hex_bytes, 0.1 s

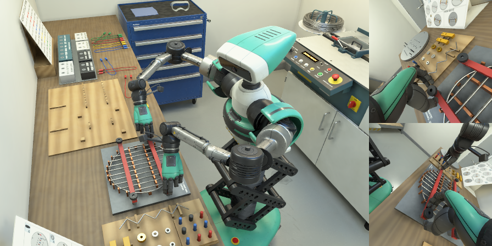R -155 901 1048, -2 100 0, 32 1 -95, 34, tips 15 23 124, 24 72 125, 7 71 125, -10 40 66, -22 39 59. L -50 902 745, -1 100 1, -7 -1 100, 34, tips 15 -23 124, 24 -73 125, 6 -71 125, -10 -40 66, -22 -39 60. Base. Camera 965, 1 63 78, 100 -1 0

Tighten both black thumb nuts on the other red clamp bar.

8027FB7F87F97F66A7D2480080080080081680080080E7FA8008008008008008008078027FC80D80B6ACCC4800800800800825800800800800800800800800800800800800800
